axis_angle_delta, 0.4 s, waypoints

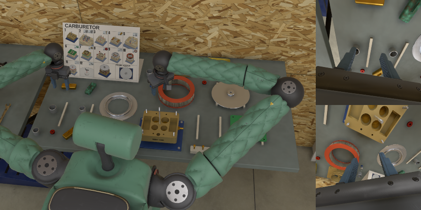R 577 -65 238, 12 12 -99, -71 70 0, 52. L 610 451 125, -14 0 -99, -1 -100 0, 58. Base. Camera -575 -334 1512, 63 15 -76, 21 -98 -2

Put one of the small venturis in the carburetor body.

right position: 0.0 11.4 -4.6; rotation: 0.21 -0.16 0.97 12.5
left position: -5.4 3.8 -5.8; rotation: -0.05 0.95 -0.32 1.9
base: 0.0 0.0 0.0
